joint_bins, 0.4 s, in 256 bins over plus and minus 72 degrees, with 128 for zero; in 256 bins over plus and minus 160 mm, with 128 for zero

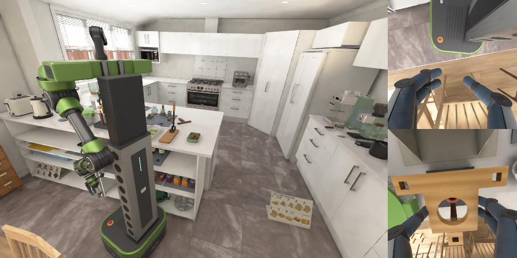R joints 14 38 93 19 -95 158, 675 -334 1128, -1 0 -100, -96 -28 1, 83, tips 0 -50 145, 12 50 146, -12 50 146. L joints -5 -51 116 3 -105 5, 37 219 762, 0 0 -100, -100 0 0, 40, tips 0 29 145, 12 -28 146, -12 -28 146. Torso joints 688. Base. Camera -915 584 1675, 44 -78 -44, -86 -51 4

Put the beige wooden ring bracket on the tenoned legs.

128 128 127 128 129 128 138 128 128 128 128 128 128 128 128 128 128 128 128 128 128 128 81 128 128 128 128 128 128 128 128 128 128 128 128 128
